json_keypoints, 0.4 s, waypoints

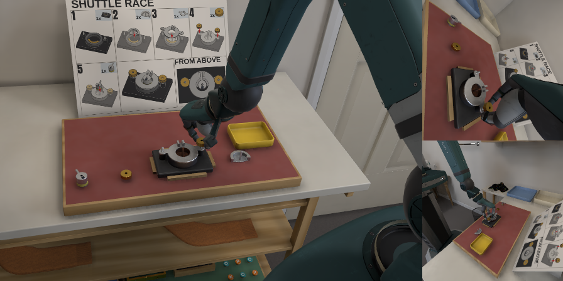R 588 -40 84, 9 -28 -95, 95 30 0, 10, tips 15 28 124, 15 61 126, 7 45 63. Base. Camera -46 398 689, 63 -47 -62, -53 -84 9
{"arm": {"points": [577.7, -6.0, 198.6, 574.3, -44.6, 84.0, 602.7, -35.7, 84.1], "thumb": [15.4, 28.2, 124.3], "index": [15.4, 61.3, 125.7], "middle": [6.6, 44.8, 63.1]}, "base": [0.0, 0.0, 0.000]}

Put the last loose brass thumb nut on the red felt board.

{"arm": {"points": [577.5, -6.8, 205.4, 578.7, -44.1, 91.0, 597.8, -38.1, 91.0], "thumb": [16.3, 39.5, 121.2], "index": [17.3, 48.5, 121.4], "middle": [6.6, 45.3, 62.3]}, "base": [0.1, 0.0, 0.000]}
